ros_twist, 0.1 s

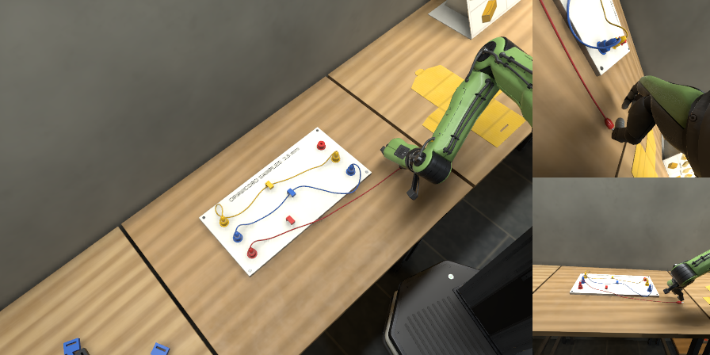R 111 -463 33, -47 -20 -86, 40 -92 0, 11, tips 17 28 107, 17 66 108, 6 43 74, -10 40 66. Base. Camera 684 17 1104, -16 -48 -86, -91 41 -6

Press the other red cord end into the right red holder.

twist: {linear: {x: -0.032, y: 0.012, z: 0.009}, angular: {x: -0.13, y: -0.06, z: -0.31}}
gripper: {position: 0.011}
thumb: {thumb_x: 0.000, thumb_y: 0.000, thumb_z: 0.000}
index: {index_x: 0.000, index_y: 0.000, index_z: 0.000}
middle: {middle_x: 0.000, middle_y: 0.000, middle_z: 0.000}
ring: {ring_x: 0.000, ring_y: 0.000, ring_z: 0.000}
cmd_vel: {linear: {x: 0.000, y: 0.000}, angular: {z: 0.00}}
